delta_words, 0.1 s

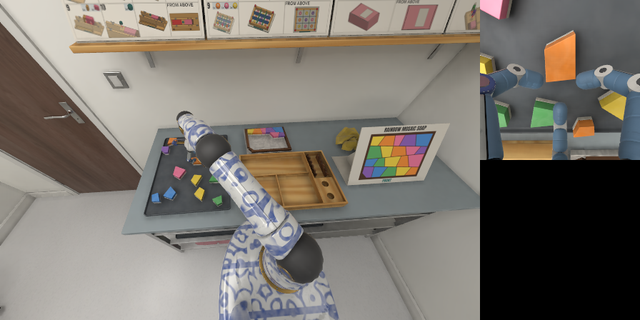R -230 687 550, 0 100 0, 44 0 90, 41, tips 0 -29 133, 25 14 132, -24 14 132. Base. Camera 744, 0 79 61, 100 0 0

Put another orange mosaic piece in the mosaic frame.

R down 3 open 5t500497499i503502500m496502500
